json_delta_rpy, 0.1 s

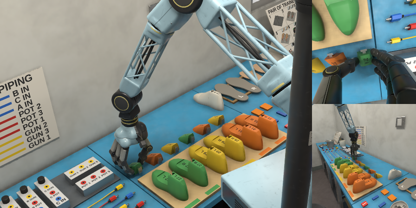R 653 298 39, 0 3 -100, -1 100 3, 34, tips 0 -25 176, 30 26 182, 0 33 181, -30 44 178. Camera -557 700 1067, 78 -33 -53, -44 -89 -9

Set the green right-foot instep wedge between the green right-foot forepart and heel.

{"arm": {"position": {"x": 0.0, "y": 0.1, "z": 3.4}, "grip": 0.13}}
